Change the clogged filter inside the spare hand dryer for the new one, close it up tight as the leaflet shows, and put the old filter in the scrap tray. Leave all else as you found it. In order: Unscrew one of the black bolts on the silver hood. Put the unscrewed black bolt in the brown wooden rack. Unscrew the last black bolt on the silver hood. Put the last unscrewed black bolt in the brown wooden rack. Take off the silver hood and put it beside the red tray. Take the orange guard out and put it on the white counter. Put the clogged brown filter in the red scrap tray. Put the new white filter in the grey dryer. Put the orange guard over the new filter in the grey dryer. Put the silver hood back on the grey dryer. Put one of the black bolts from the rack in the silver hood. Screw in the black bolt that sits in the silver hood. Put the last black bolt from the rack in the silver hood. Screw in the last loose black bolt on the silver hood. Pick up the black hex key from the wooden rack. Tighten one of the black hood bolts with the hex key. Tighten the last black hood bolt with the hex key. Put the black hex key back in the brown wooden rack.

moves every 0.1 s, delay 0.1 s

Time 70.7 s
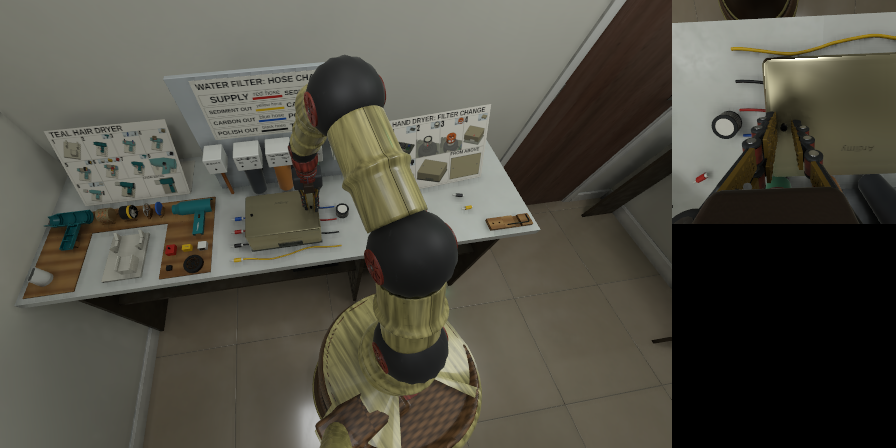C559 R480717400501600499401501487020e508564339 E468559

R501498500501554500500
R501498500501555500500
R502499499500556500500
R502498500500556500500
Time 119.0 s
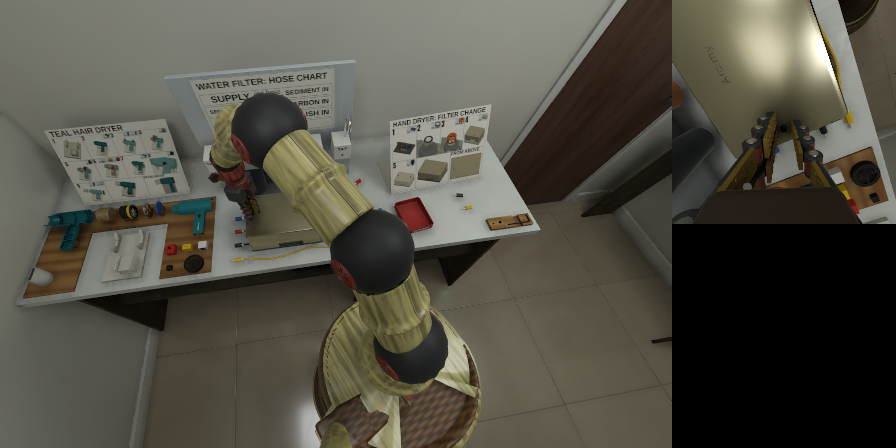C559 R428717391501600500478500402020e481574334 E468559

hold
hold
hold
hold
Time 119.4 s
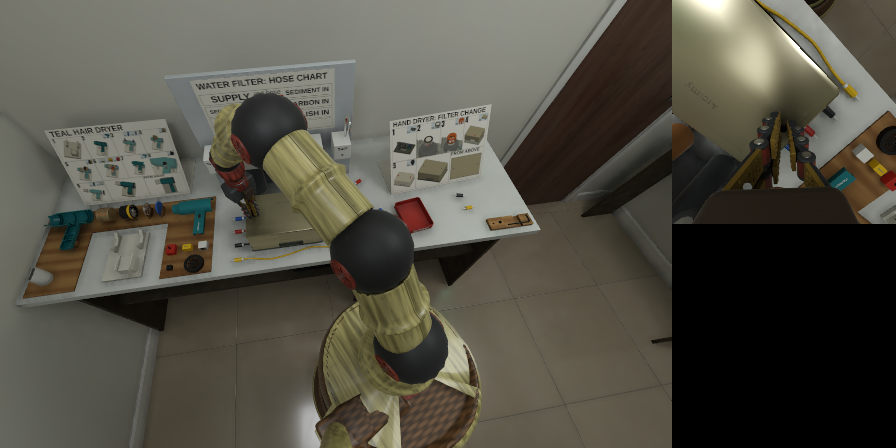C559 R428717391501600500442500418008e481574334 E468559

hold
R502498500501477500500
R502498500501454500500
R502498499500445500500
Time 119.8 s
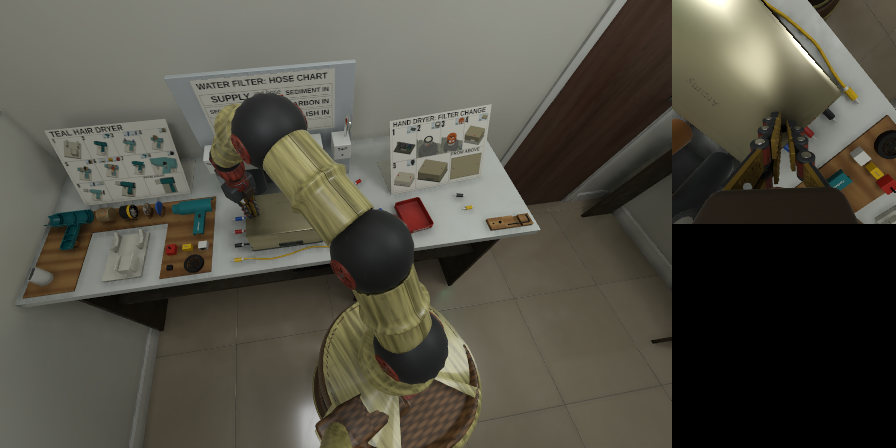C559 R428717391501600500453500412007e481574334 E468559

R502497499500444500500
R502497499500444500500
R503497500500444500500
R503497500500444500500
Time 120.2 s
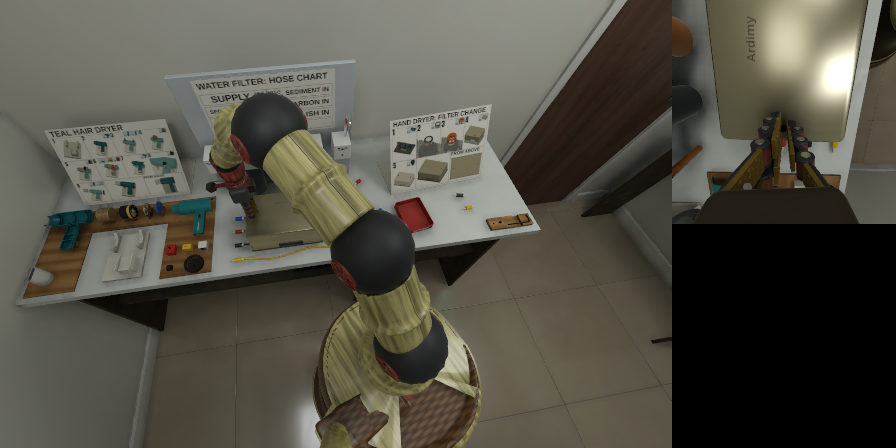C559 R428717391500600501534501406006e481574333 E468559

R503497500500444500500
R502497500500444500500
R502497501500444499500
R502497501500444499500
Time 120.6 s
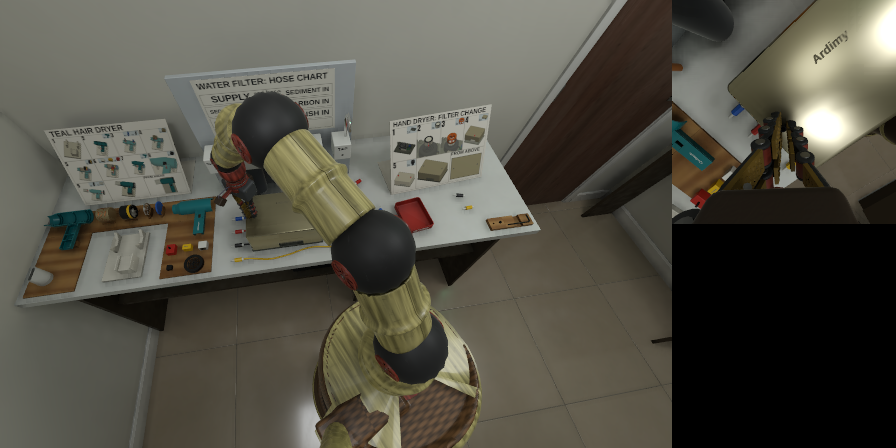C559 R429717391499600501593501462006e482574334 E468559

R502498501500444500500
R502498501500444500500
R502498500500444500500
R502498500500445500500
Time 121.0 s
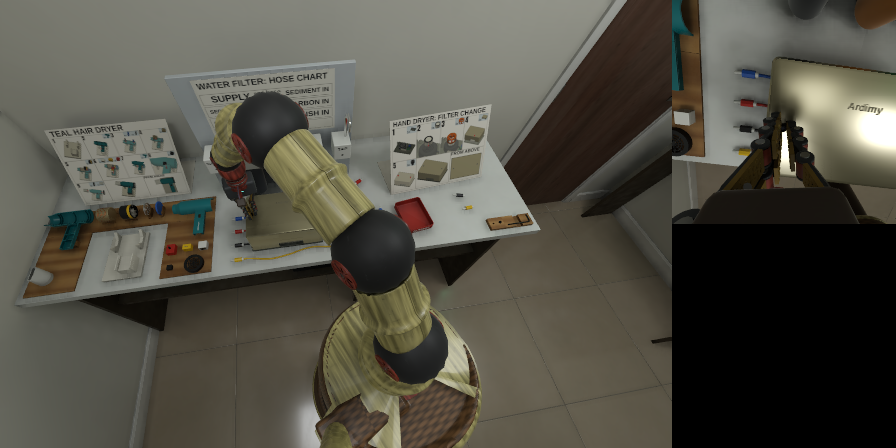C559 R429716391499600500590500543006e482574334 E468559

R502498500500445500500
R501498500500444500500
R500499500500444500500
R500498499500444500500
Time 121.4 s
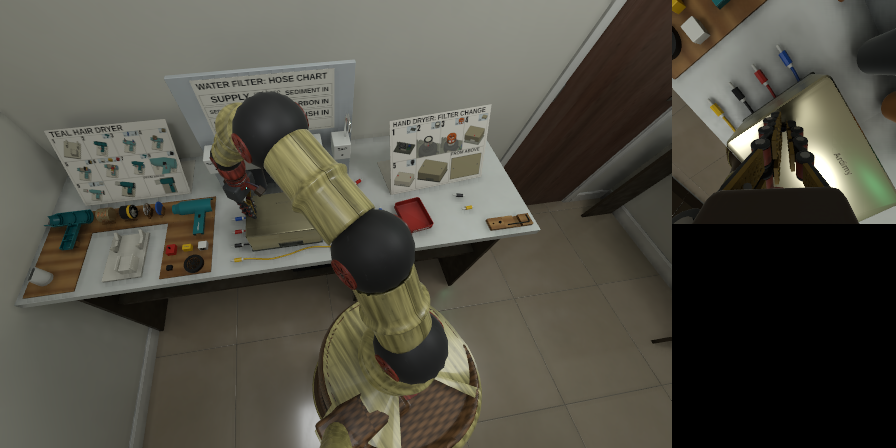C559 R428716392499600500538501592006e481574334 E468559

R501498499500444500500
R502498500500444501500
R502498500500444500500
R501498499500444500500
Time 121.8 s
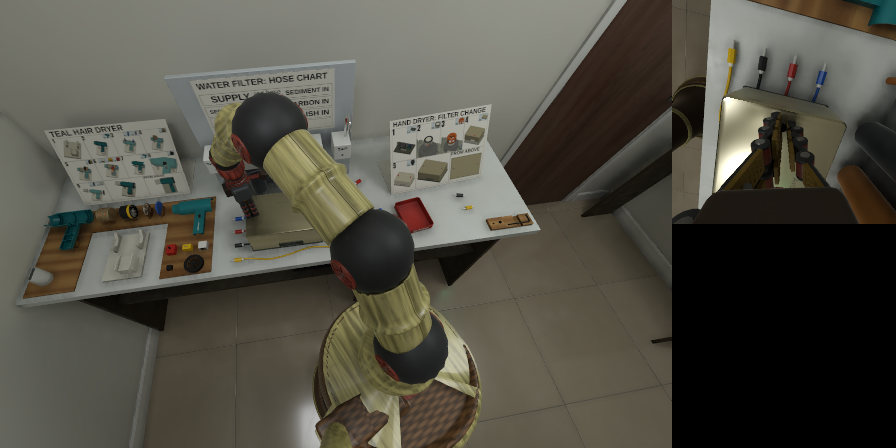C559 R428716392500600499457501590006e481574334 E468559

R500498499500444500500
R501498499500444501500
R501498499500444501500
R502498499500445500500
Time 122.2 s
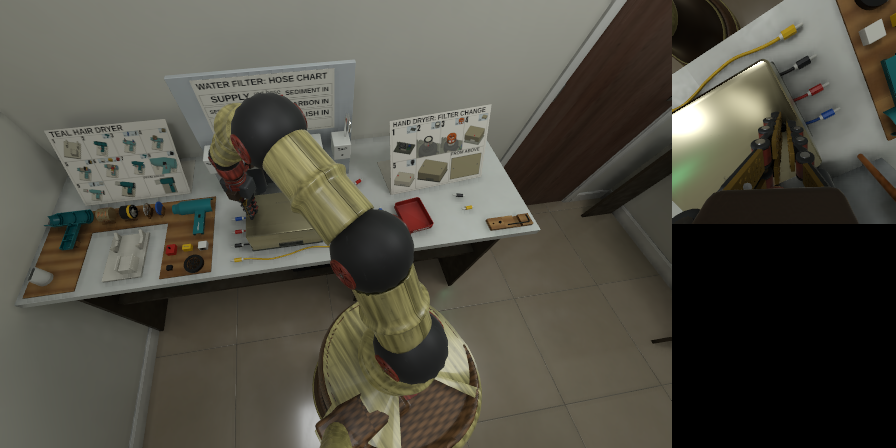C559 R428716392501600499402501518006e481574334 E468559

R502498499500448500500
R501497499500467500500
R501495499
R501493499
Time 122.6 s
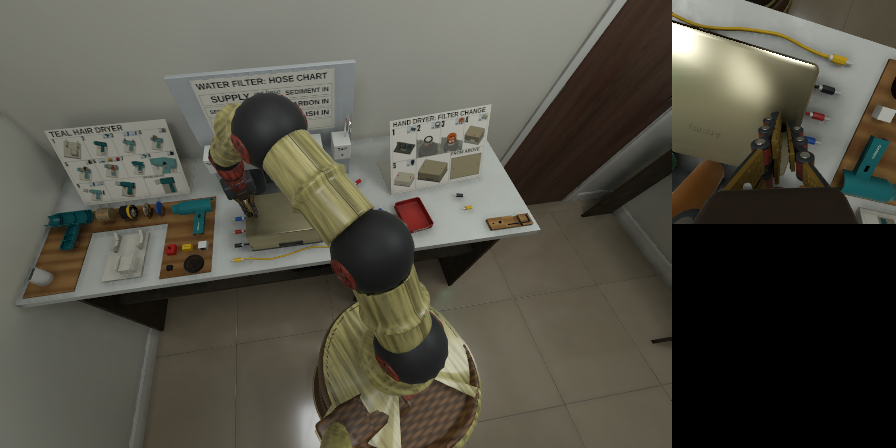C559 R428716391501600500413501451006e481574334 E468559

R502491499500500501500
R502491499
R502491500
hold
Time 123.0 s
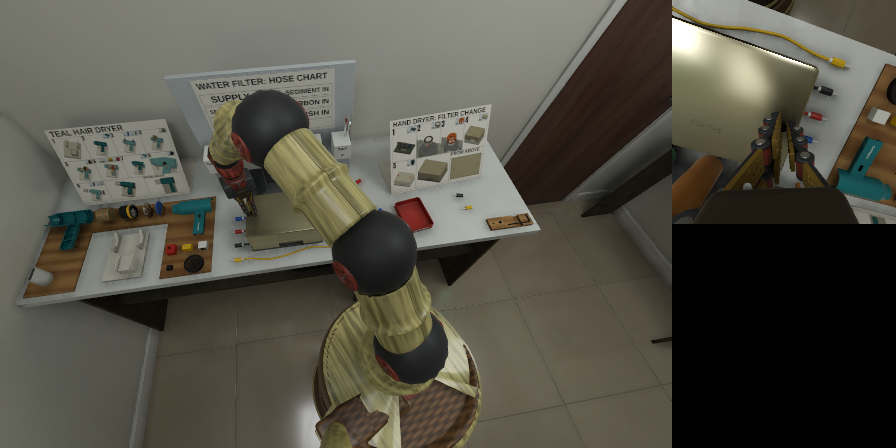C559 R428713391500600500413500450006e482572333 E468559

R501497500
hold
hold
hold
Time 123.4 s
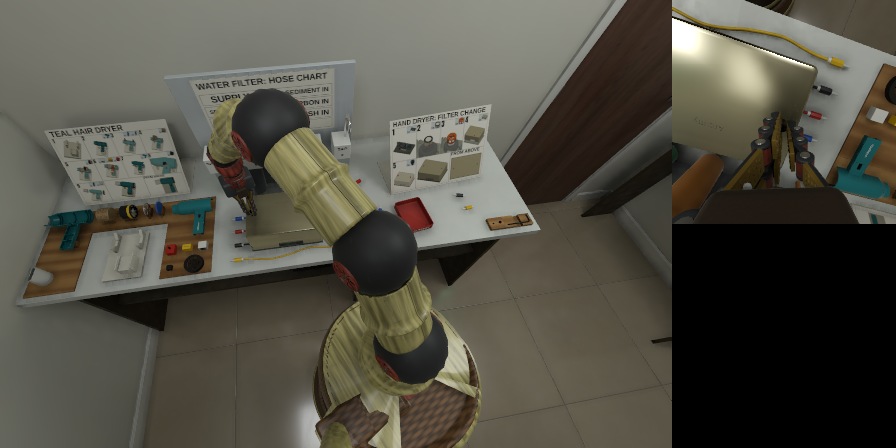C559 R427712391500600500413500450006e482572333 E468559

R502498499
R502498498
hold
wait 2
R508497499500503500500
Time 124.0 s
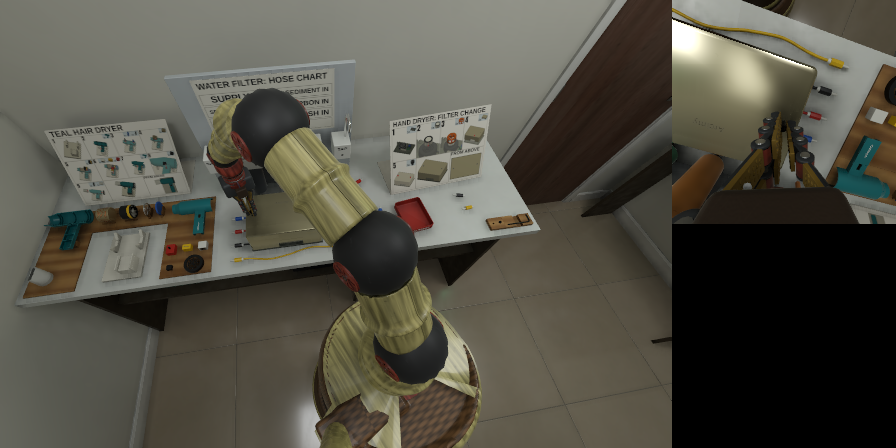C559 R428712391500600500413500450006e482572333 E468559

R516496500500508500500
R529495500500515500500
R541494501500522500500
R553496500500529500500
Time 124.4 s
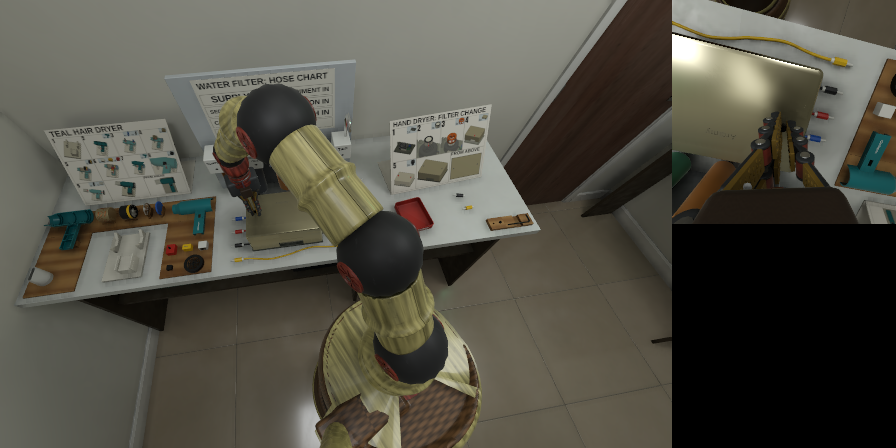C559 R434711391500600500408500461006e486569332 E468559

R561497501500533500500
R564499502500535499500
R564499503500536499500
R564499503499536499500
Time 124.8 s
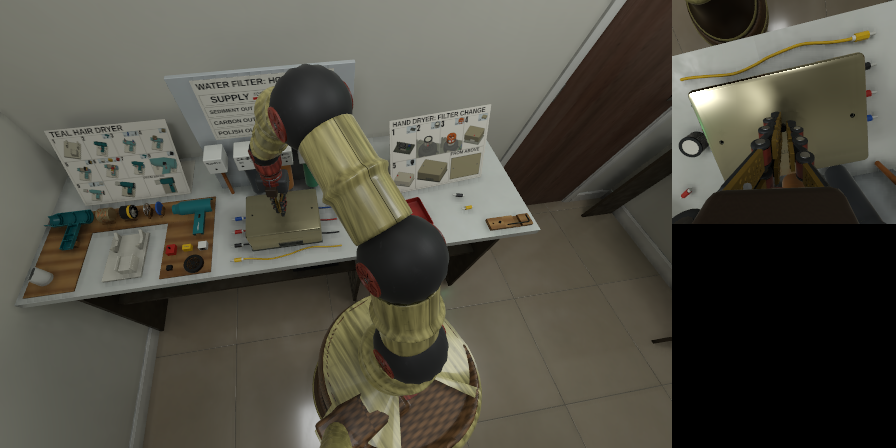C559 R458711392499600500400499507006e498563332 E468559

R565498503500536499500
R567498503500537498500
R567498503500537499500
R566499503500536499500
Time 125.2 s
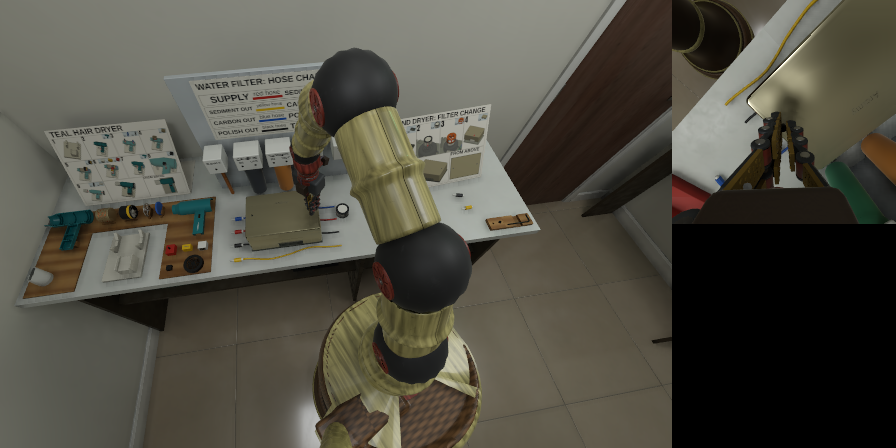C559 R482711394499600500415499553006e512558333 E468559

R565499502500536499500
R564499501500536499500
R563499501499536498500
R563500501499536498500
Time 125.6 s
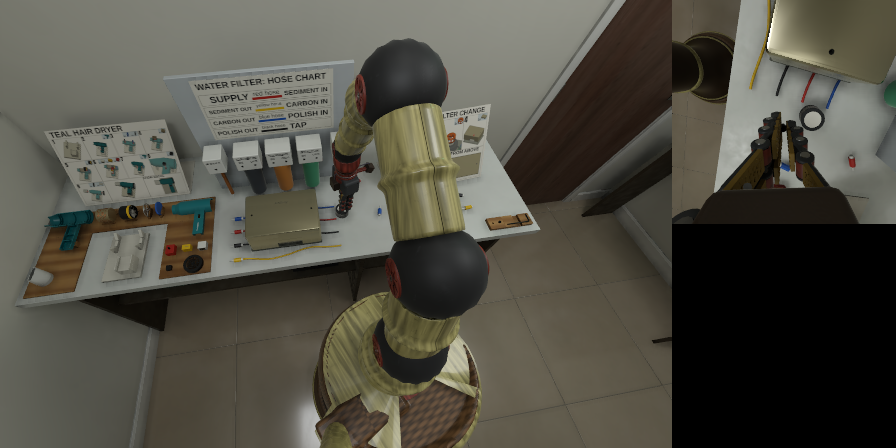C559 R513711396498600500461499592006e526556333 E468559

R562500501500537499500
R562499501500537499500
R563498502500536498500
R564498503500536498500
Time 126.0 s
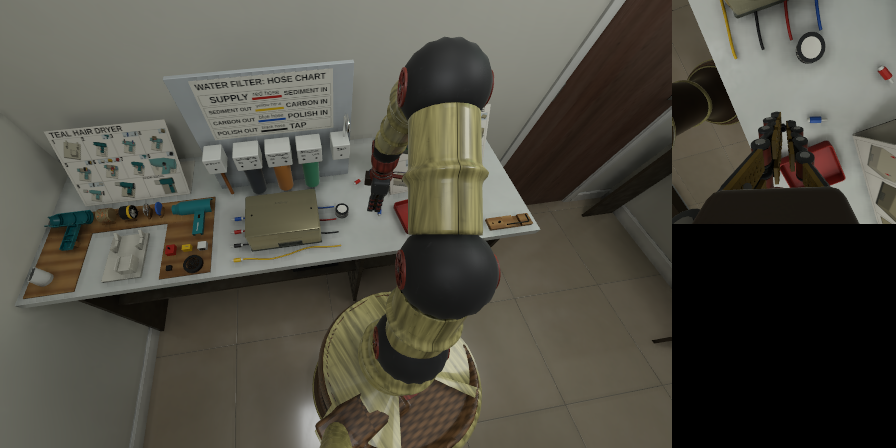C559 R540711397498600500515501599006e539556334 E468559

R565499502500536499500
R565499502500536499500
R565499501500536499500
R565499501500537498500
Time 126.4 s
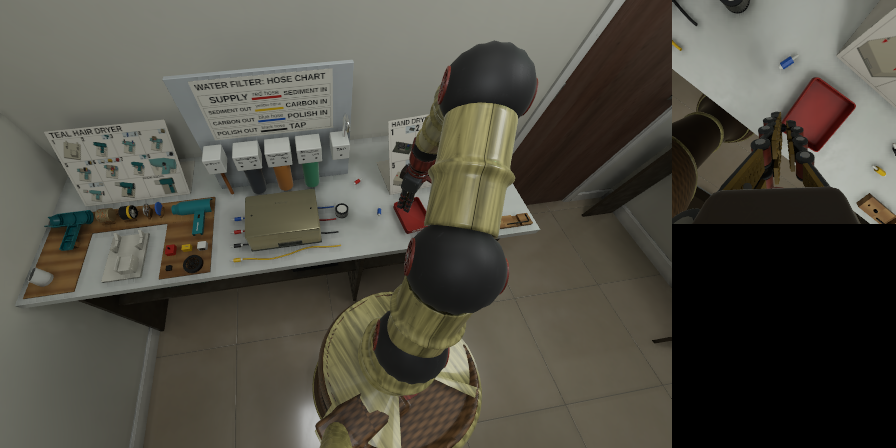C559 R567712398498600500564501577006e553558335 E468559

R565498502500537498500
R564496503500536499500
R564496503500536499500
R565497502500536499500
